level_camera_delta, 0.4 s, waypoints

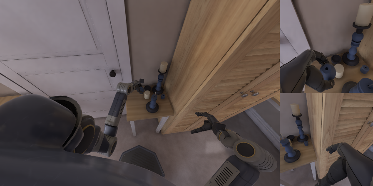R 309 512 175, -42 87 27, 54 0 84, 96, tips 15 -12 123, 23 106 124, 6 106 125, -10 40 66, -22 39 60. L 7 582 465, 49 87 8, 16 0 -99, 45, tips 15 -16 124, 24 -76 125, 7 -76 125, -10 -42 56, -22 -41 51. Base. Camera 1496, 0 80 60, 100 0 0

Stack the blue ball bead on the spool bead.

R500500500t500500500i500500500r500500500l500500500 L597417450500500500485t500482497i499510498m500508498r500500500l500500500 B500500500
